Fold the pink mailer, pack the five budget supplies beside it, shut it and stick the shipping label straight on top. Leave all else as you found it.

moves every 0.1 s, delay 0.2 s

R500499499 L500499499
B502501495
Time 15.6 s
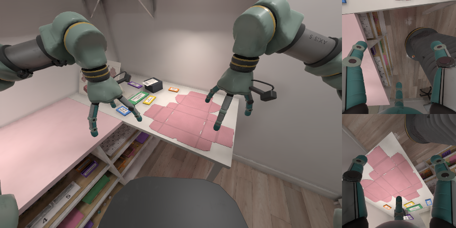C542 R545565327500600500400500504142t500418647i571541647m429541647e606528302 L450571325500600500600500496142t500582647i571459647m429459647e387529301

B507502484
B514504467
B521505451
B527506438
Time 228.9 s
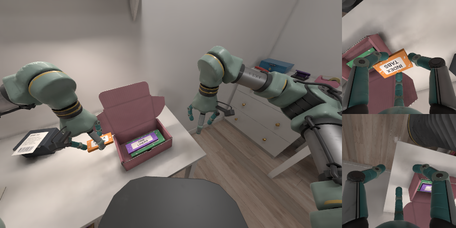C542 R529587334500600500402500478069t500458647i537521647m463521647e594547313 L431591313500600500415500447052t500531646i530483646m469482646e369547285

L561511535
L550509529m511503497
L536506521
L522503512501500500500t500497499
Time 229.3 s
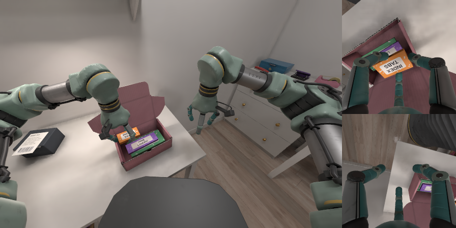C542 R529587334500600500402500478069t500458647i537521647m463521647e594547313 L453596325500600499415500447052t500531646i530482646m469482646e387550306

hold
hold
L501498500
hold
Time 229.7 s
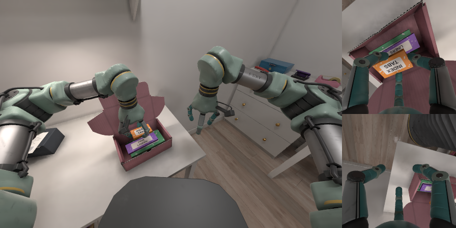C542 R529587334500600500402500478069t500458647i537521647m463521647e593547313 L463598331500600500415500447052t500531646i530482646m469482646e396551313

hold
Lm512503497
hold
L500501498
L499513498m511503497
L498526498i488503497
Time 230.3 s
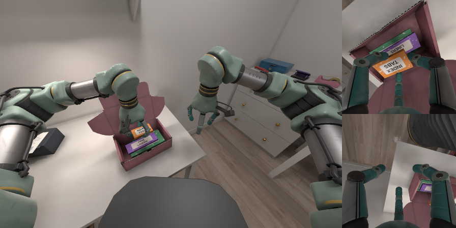C542 R529587334500600500402500478069t500458647i537521647m463521647e594547313 L463598331500600500415500447052t500531646i530482646m469481646e397551313

L498536497
L499536497t500498499
L500530497m512503497
L501521499
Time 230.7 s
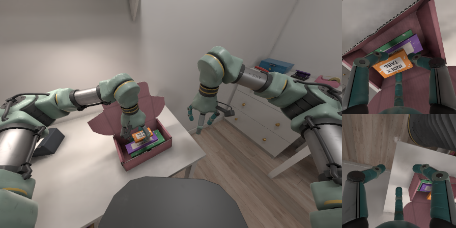C542 R529587334500600500402500478069t500458647i537521647m463521647e594547313 L463608331500600500415500447052t500531646i530482646m469481646e396558312

L501511499
L500504499i488502497
hold
hold
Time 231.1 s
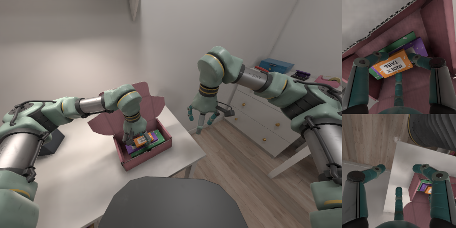C542 R529587334500600500402500478069t500458647i537521647m463521647e594547313 L463613331500600500415500447052t500531646i530482646m469481646e395561312

L500499499m511503497
Lt500498500
Lt500499500i494501499m506501499
L500498499t500500499i500501500m501500500
L500497499t500501500i501499500m499499500
Lt500503500i502498500m498499500
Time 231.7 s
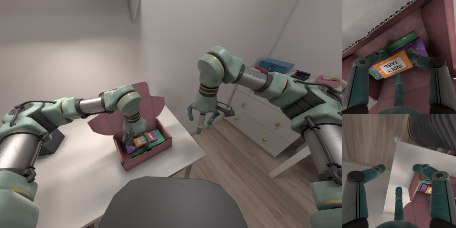C542 R529587334500600500402500478069t500458647i537521647m463521647e594547313 L462614331500600500415500447053t500532646i530482647m468481646e395562312

Lt500504501i503498500m497498500
Lt500507501i505497500m495497500
Lt500507501i504498500m496498500
Lm499500500
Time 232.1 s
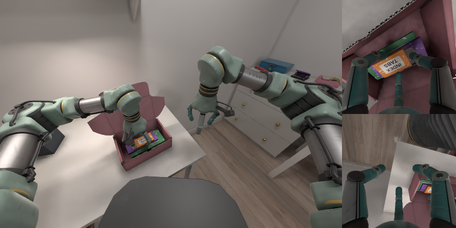C542 R529587334500600500402500478069t500458647i537521647m463521647e594547313 L462613331500600500415500447059t500535646i533480647m466480647e395561312

L501496499t500503500i501500500
L501482498
L502467497
L501457497
